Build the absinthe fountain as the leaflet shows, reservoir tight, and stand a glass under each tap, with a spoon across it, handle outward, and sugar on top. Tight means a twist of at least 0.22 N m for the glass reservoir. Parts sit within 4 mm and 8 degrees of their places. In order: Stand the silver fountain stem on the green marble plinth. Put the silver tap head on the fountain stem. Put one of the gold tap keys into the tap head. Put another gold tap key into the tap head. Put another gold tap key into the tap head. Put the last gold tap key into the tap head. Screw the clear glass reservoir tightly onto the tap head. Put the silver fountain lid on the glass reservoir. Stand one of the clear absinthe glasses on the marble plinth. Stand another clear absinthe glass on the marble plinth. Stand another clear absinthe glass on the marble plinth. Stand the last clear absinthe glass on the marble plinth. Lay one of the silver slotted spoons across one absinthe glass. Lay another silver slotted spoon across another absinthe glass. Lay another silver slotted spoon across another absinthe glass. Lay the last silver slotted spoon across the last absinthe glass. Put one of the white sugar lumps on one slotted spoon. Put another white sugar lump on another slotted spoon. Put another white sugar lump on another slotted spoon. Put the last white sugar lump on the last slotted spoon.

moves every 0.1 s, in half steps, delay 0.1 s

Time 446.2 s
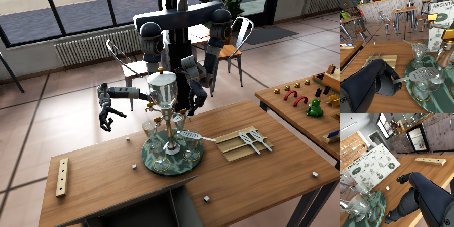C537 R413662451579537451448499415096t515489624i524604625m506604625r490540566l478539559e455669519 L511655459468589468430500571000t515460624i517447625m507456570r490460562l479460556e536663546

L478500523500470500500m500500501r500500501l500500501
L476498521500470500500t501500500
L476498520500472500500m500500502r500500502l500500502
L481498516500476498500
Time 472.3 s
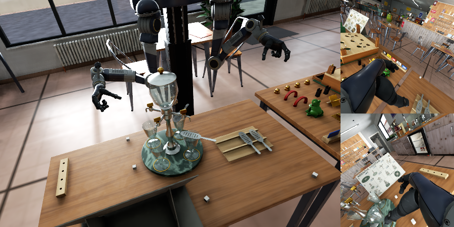C537 R413633451579538451448499415076t515489623i518605624m505555603r490540566l478539559e455641519 L617613495477558421404501528085t515504624i524404626m507404625r490460566l479461559e558643567

hold
Rm500499496
hold
Rm500500499
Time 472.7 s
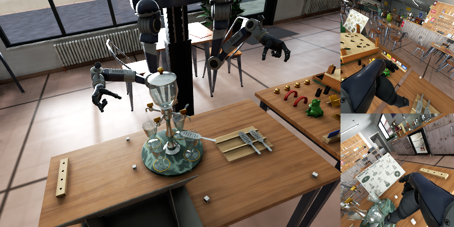C537 R413633451579537451448499415072t515488623i515606624m506543575r490540566l478539559e455641519 L617613495477558421404501528085t515504624i524404626m507404625r490460566l479461559e558643567

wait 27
R511502506500496502500t500506502i500498501
R524504509501492504500t500517502i500490502
R546508515501484506500t500517502i500489502
R564514521502478508500t500512500i500488500
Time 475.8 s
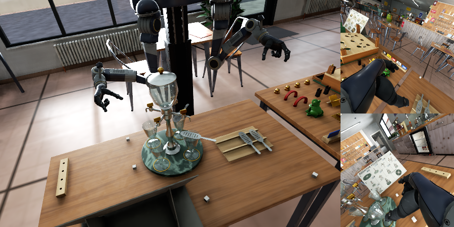C537 R417634452580539455451499413058t515498625i515598626m506544574r490540566l478539559e456641520 L617613495477558421404501528085t515504624i524404626m507404625r490460566l479461559e558643567

R575518525504474509500t500509499
R579520524504472509500t500510500i500498498
R581518524502472510500t500512500i500493499
R583518523502472510500t500505500i500488500
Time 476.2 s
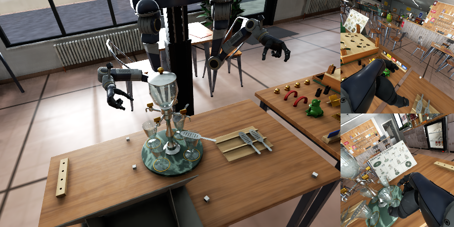C537 R434638457584546472469499405040t515511624i515590625m506544574r490540566l478539559e461643527 L617613495477558421404501528085t515504624i524404626m507404625r490460566l479461559e558643567

R582518521502472510500t500502500i500488500
R578516520501472512500t500502500i500495500
R570510520499472513500t500502500i500495500
R565506519499470513500t500502500
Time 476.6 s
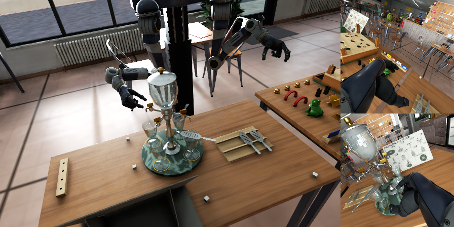C537 R451643462584554491490498401029t515516625i515578625m506544574r490540566l478539559e466643537 L617613495477558421404501528085t515504624i524404626m507404625r490460566l479461559e558643567

R563502519497470513500
R561500518495472515500t500506499i500493499m500500498r500501499l501500499
R559498518493472516500t500502500i500498500m500500499r500501500l501500500
R559496518493472514500i500501500m500500501
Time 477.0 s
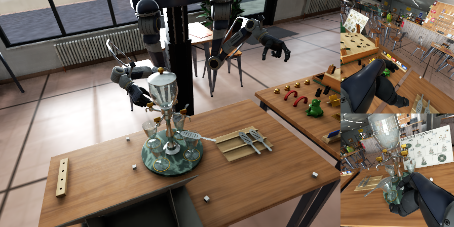C537 R465644467577563507512495401023t515520624i515572625m506544573r490540565l479539559e467643541 L617613495477557421404501528085t515504624i524404626m507404625r490460566l479461559e558643567

R557496518495472513500t500498500r500500501l500500501
R557496517495472515500m500500501
R557496517493472516500
R559496518493472516500
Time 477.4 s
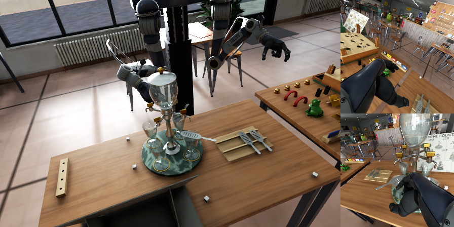C537 R477643471567572519534494406025t515519624i515575625m506543575r490540566l479539560e466643544 L617613495477557421404501528085t515504624i524404626m507404625r490460566l479461559e558643567

R559498518495472513500
R559500518495472513500
R559500518493472516500
R559498518493472516500
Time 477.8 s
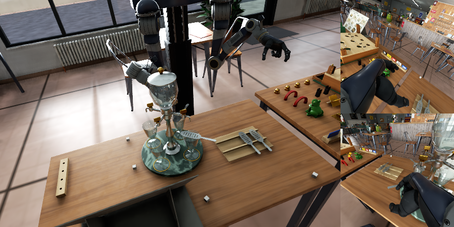C537 R490644475553580529554495416025t515519624i515575625m506543574r490540566l479539560e465643544 L617613495477557421404501528085t515504624i524404626m507404625r490460566l479461559e558643567

R561498518495474513500
R563500515495478513500
R566504512494484511500
R573510509495488507500
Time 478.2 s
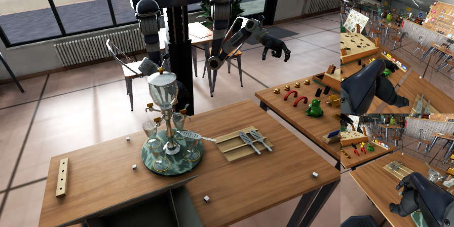C537 R503644478538586534569498428025t515519624i515575625m506543574r490540566l479539560e463643542 L617613495477557421404501528085t515504624i524404626m507404625r490460566l479461559e558643567

R581514505497496505500
R584516502498504502500
R586518502498506500500
R589520504498508500500
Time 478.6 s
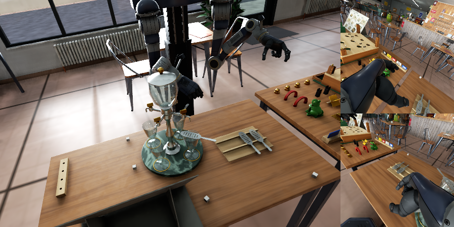C537 R521648479534588534571500429025t515519624i515575625m506543574r490540566l479539560e462643540 L617613495477557421404501528085t515504624i524404626m507404625r490460566l479461559e558643567

R589520504498510500500
R589518504498510500500
R586518502498510500500
R585518498498510500500
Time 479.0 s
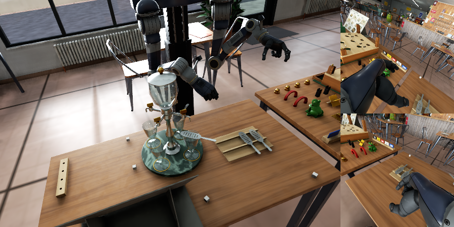C537 R540652479534589531566500425025t515519624i515575625m506543574r490540566l479539560e462643537 L617613495477557421404501528085t515504624i524404626m507404625r490460566l479461559e558643567

R585518498498508500500
R586516500496508501500
R586516500496510501500
R586516500498510500500
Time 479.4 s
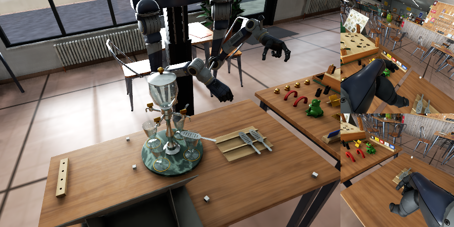C537 R557656479535590528563500422025t515519624i515575625m506543574r490540566l479539560e466643528 L617613495477558421404501528085t515504624i524404626m507404625r490460566l479461559e558643567

R582516501498508500500
R574514501498508500500
R555512500
R533508501500504500500
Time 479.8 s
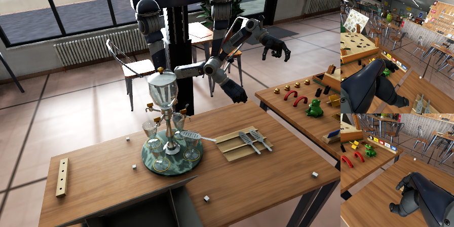C537 R575659479535590525558500419025t515519624i515575625m506543574r490540566l479539560e475640519 L618613495477557421404501528085t515504624i524404626m507404625r490460566l479461559e558643567

R515502501
R502500500500502498500
hold
hold
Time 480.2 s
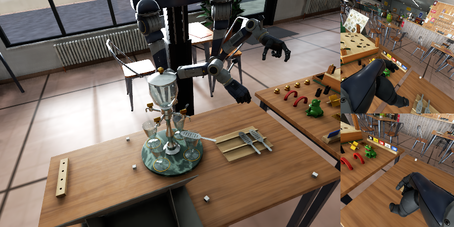C537 R580661479536590524557500418025t515519624i515575625m506543574r490540566l479539560e478639518 L617613495477557421404500528085t515504624i524404626m507404625r490460566l479461559e558643567

hold
R498498500
hold
R498498498
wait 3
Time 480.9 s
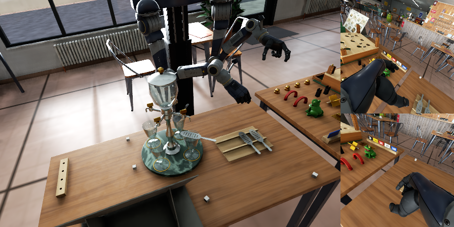C537 R580660478536590524557500418025t515519624i515575625m506543574r490540566l479539560e478639518 L618613495477557421404500528085t515504624i524404626m507404625r490460566l479461559e558643567

R496500501
R492500502500502500500 B501500502
R488498501 B502501504
R484498499500502500500 B503502507
R481500498500504500500 B504502509
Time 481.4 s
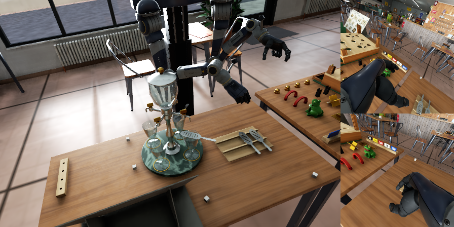C537 R580660478536590524556500417025t515519624i515575625m506543574r490540566l479539560e478640518 L618613496478557421404501527085t515504624i524404626m507404625r490460566l479461559e558643567

R477500499500504500500 B505502511
R473498498500506500500 B506503512
R469498496500506500500 B507504514
R467498497500506500500 B507504516
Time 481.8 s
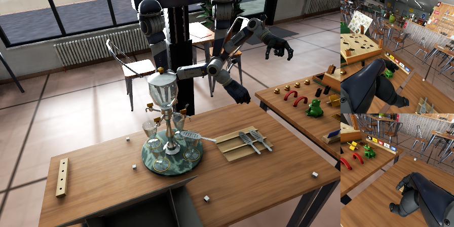C537 R580660478536590524556500417025t515519624i515575625m506543574r490540566l479539560e478641518 L623613498481557421403501524085t515504624i524404626m507404625r490460566l479461559e560643567

R463500498500506500500 B508504518
R459500499500508500500 B509504519
R456500495500508500500 B509505520
R454500494500508500500 B509505522
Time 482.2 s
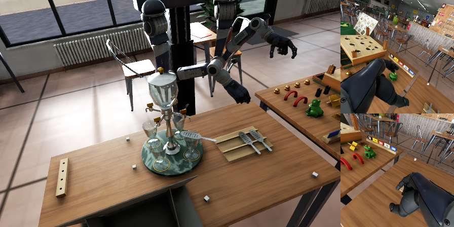C537 R580660478536590524556500417025t515519624i515575625m506543574r490540566l479539560e478642518 L629613501484557420402500520085t515504624i524404626m507404625r490460566l479461559e563643567

R454498495500508500500 B510506523
R453498498500510500500 B511506523
R452500496500510500500 B511506523
R450500496500510502500 B511505524
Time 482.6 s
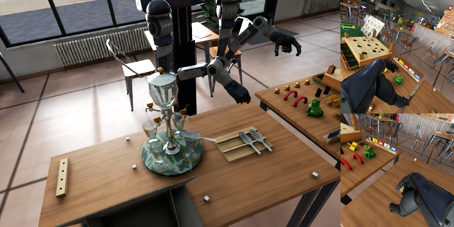C537 R580660478536590524556500417025t515519624i515575625m506543574r490540566l479539560e479643519 L637613506490557419401501513085t515504624i524404626m507404625r490460566l479461559e567643568

R450500494500508500500 B511505524
R450500494500508500500 B511506523
R450500496500510500500 B510506523
R454498497498510500500 B510505523
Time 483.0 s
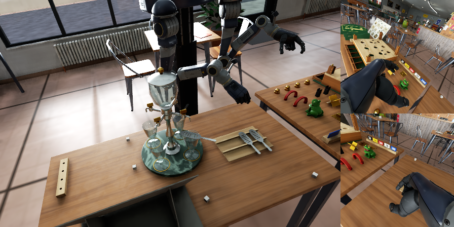C537 R579660478536590524556500417025t515519624i515575625m506543574r490540566l479539560e480643520 L646613513496557418400501505085t515504624i524404626m507404625r490460566l479461559e571643568

R454498497498508500500 B510505522
R456500495500508500500 B509505521
R458500495500508500500 B509505520
R461500498500506500500 B509504518
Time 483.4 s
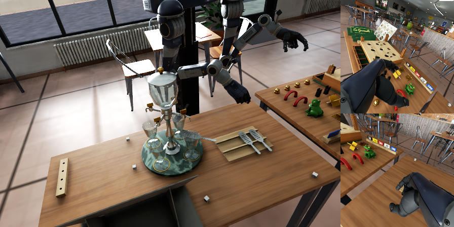C537 R580660478536590524556499417025t515519624i515575625m506543574r490540566l479539560e480642522 L653613519502557418400500498085t515504624i524404626m507404625r490460566l479461559e574643570

R465500497500506500500 B508504516
R469500496500506500500 B506504515
R473498498500506500500 B506503514
R475498499 B505502512
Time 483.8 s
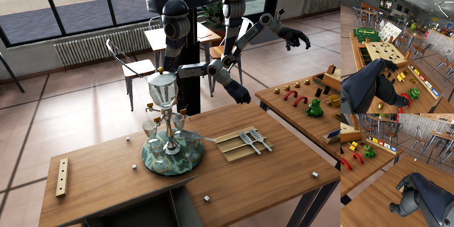C537 R580661478536590524556499417025t515519624i515575625m506543574r490540566l479539560e480640523 L658613523505558418400500494085t515504624i524404626m507404625r490460566l479461559e577643570

R479500498500504502500 B504502509
R483500497 B503502507
R488498501500502500500 B503502505
B502501503
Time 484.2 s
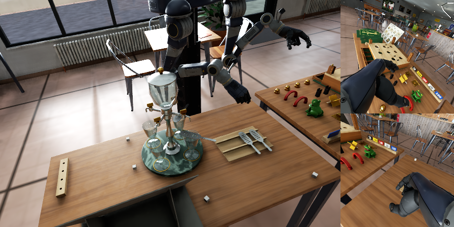C537 R580660478535590524557500418025t515519624i515575625m506543574r490540566l479539560e480639523 L661613527508557419400501491085t515504624i524404626m507404625r490460566l479461559e579643571

R498500500
hold
hold
hold
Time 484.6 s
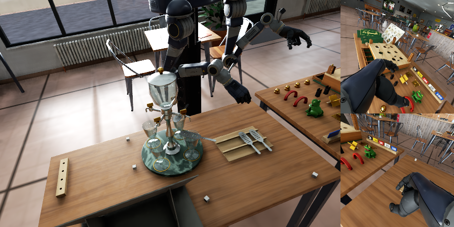C537 R580660478536590524557500418025t515519624i515575625m506543574r490540566l479539560e481638523 L661613527508557419400500490085t515504624i524404626m507404625r490460566l479461559e579643571

hold
R499500496500496500500
R499500488500490500500
R503498477500484500500
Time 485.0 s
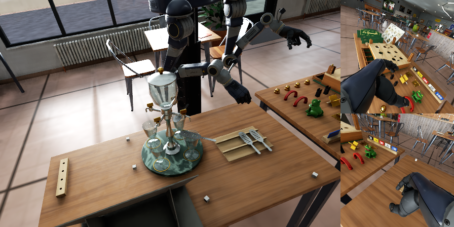C537 R580661478535590525558500419025t515519624i515575625m506543574r490540566l479539560e481638523 L661613527508557419400501490085t515504624i524404626m507404625r490460566l479461559e579643571

R505496466500476500500
R508494461502472500500
R508494459502470500500
R508494459500470498500
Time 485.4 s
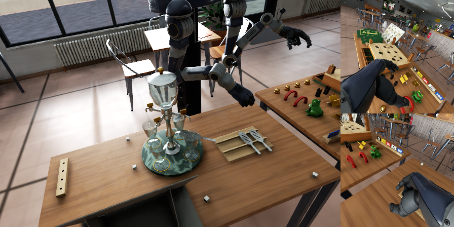C537 R582660470530590532572500431025t515519624i515575625m506543574r490540566l479539560e489641519 L661613527508557419400501490085t515504624i524404626m507404625r490460566l479461559e579643571

R508492459500470498500
R507492458500470500500
R509494457500470500500
R509496457500470500500
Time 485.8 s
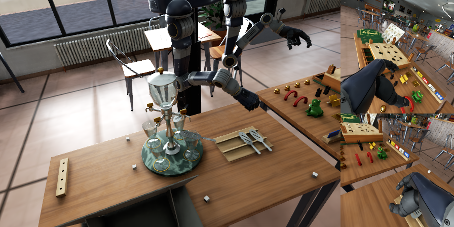C537 R583659461522590538586500449025t515519624i515575625m506543574r490540566l479539560e501643509 L661613527508557419400501490085t515504624i524404626m507404625r490460566l479461559e579643571

R508496459502470500500
R508494459502470500500
R508494459500470500500
R506494460500470500500
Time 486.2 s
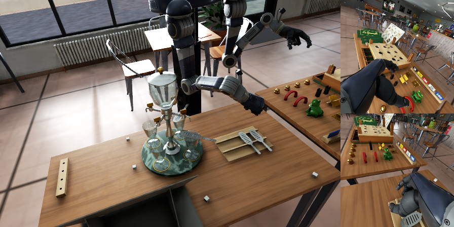C537 R585658453515589543595500467025t515519624i515575625m506543574r490540566l479539560e513642497 L661613527508557419400501490085t515504624i524404626m507404625r490460566l479461559e579643571

R506496460500470498500
R502502461500470498500
R498512464500470500500
R489526468500470500500
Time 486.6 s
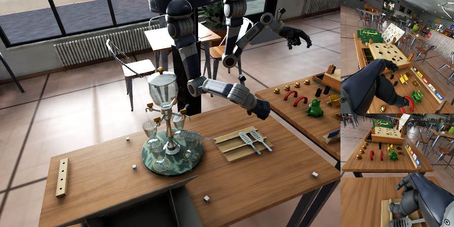C537 R586658444504589545600499493025t515519624i515575625m506543574r490540566l479539560e521637484 L661613527508557419400501490085t515504624i524404626m507404625r490460566l479461559e579643571

R481540469500470500500
R474550473500470500500
R470558474498470500500
R466560477498472500500
